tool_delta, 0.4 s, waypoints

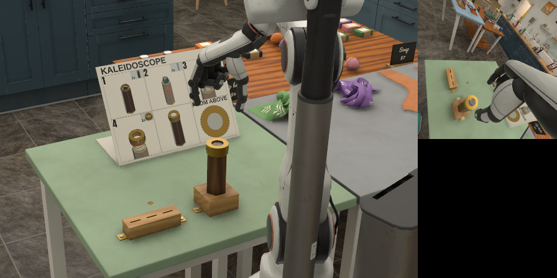R 36 733 1594, 0 100 0, -96 0 29, 60, tips 21 11 177, 21 122 178, 9 62 105, -14 57 94, -30 55 85. Camera 1043, 1 47 88, 100 -2 0

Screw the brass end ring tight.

done
